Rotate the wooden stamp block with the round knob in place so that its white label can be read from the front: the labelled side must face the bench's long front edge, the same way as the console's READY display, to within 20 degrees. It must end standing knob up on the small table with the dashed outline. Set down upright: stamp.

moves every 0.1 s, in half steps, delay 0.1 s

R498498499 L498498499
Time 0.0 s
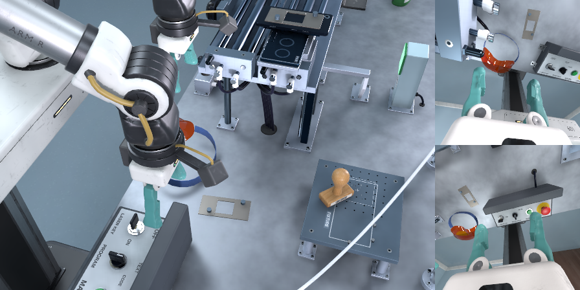C546 R481630347501600500468500405072e413539350 L484632418501600501469501405072e422534434

L492498490501496498500
L484498473500492496500
L490504449500486491500
L506512426500478487500
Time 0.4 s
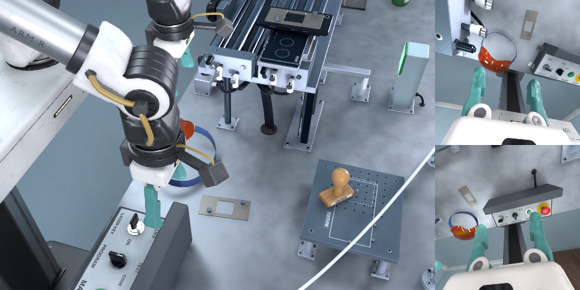C546 R481630347501600500468500405072e413539350 L483632412504600501474502403072e421534434

L536520422500472485500
L565524435500472485500
L584526451498476486500
L591526461498478486500
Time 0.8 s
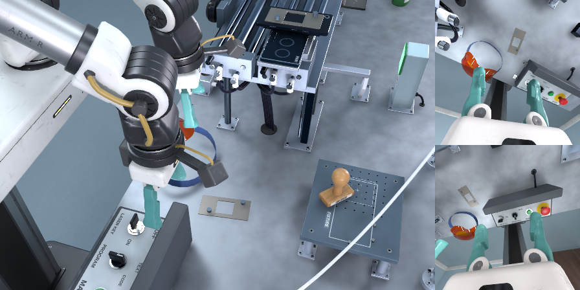C546 R481630346501600500468500405072e413539350 L495637398514599503494504400072e433537426

R497498503 L595528471500480487500
L594528477499482488500
L597528481499482488500
L597528485500482487500
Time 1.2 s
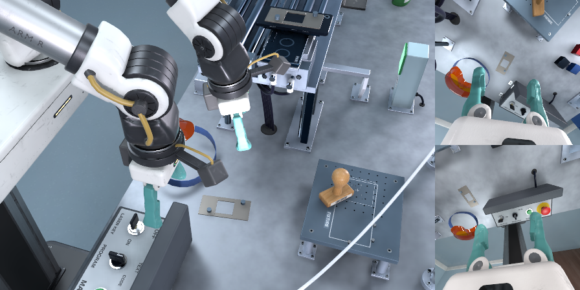C546 R481630347501600500468500405072e413539350 L516644393520598506509504401072e448546418

L597528485500484487500
L600528484500484487500
L600526480500482487500
L597526476500480487500
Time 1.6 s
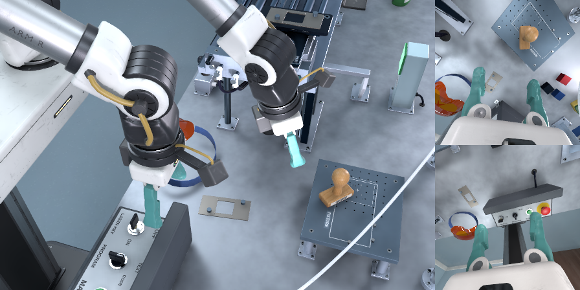C546 R481630347501600500468500405072e413539350 L537650389527596509522503403072e461559411

L582522474500482487500
L563514478501486489500
L537506486500490491500
L513500495
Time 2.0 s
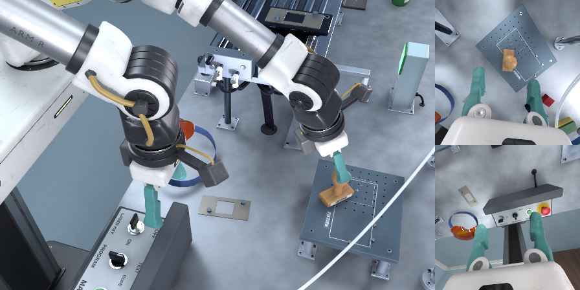C546 R481630346501600500468500405072e413539350 L551654384532594512533501406072e468573406

L502498501
hold
hold
hold
hold
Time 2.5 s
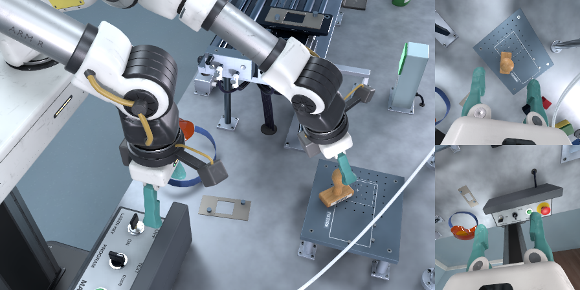C546 R481630346501600500468500405072e413539350 L552654384533594512534501406072e468574406

L497496501
hold
hold
L497502501
L503518503
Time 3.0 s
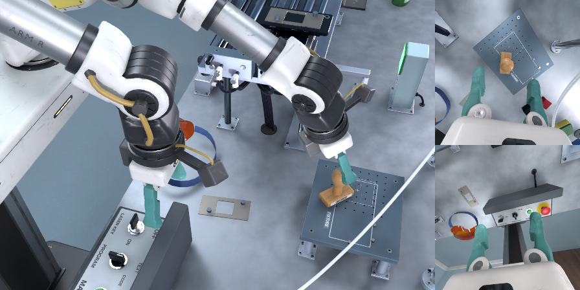C546 R481630347501600500468500405072e413539350 L552654384533594512534501406072e468574406

L509536504
L515546505
L515548505
L513540506
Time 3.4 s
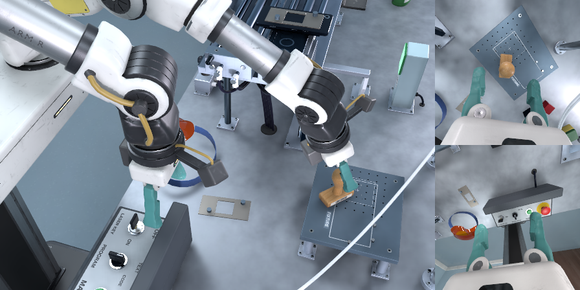C546 R481630347501600500468500405072e413539350 L554662385532594513534501406072e471582406

L508530506
L503514503
hold
hold
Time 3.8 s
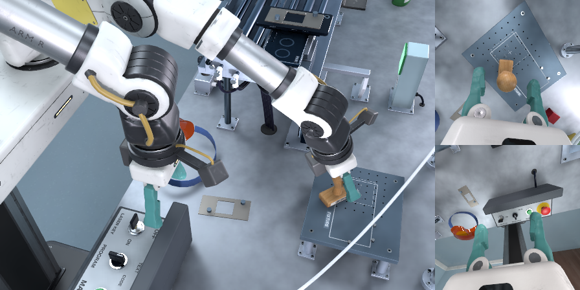C546 R481630347501600500468500405072e413539350 L556668385533594512534501406072e472586406

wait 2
L499498502500500500460
L497498501500500500460
L497498501500500500460
hold
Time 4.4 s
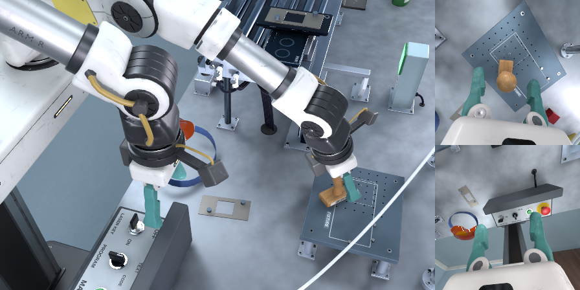C546 R481630347501600500468500405072e413539350 L556668385533594512534501406060e472586406

L497498501500500500460
L497498501500500500465
hold
hold
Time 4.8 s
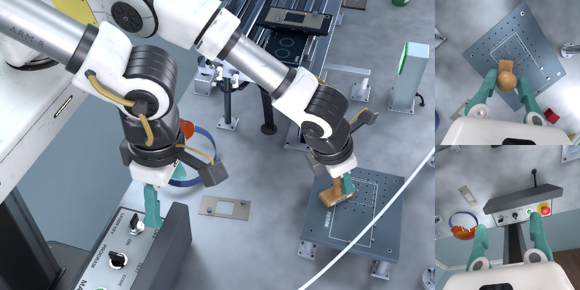C546 R481630347501600500468500405072e413539350 L556668385532594512534501406028e472586406

hold
hold
L497496501500502500500
L498490499500508500500
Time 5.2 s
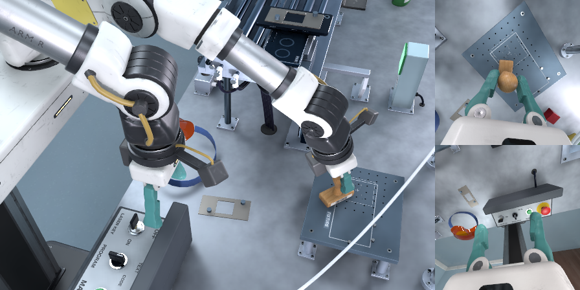C546 R481630347501600500468500405072e413539350 L556668385532594512533501406027e472586406

L498486499500518500500
L496488498500528500500
L495492496500534500500
L495494496500536500500
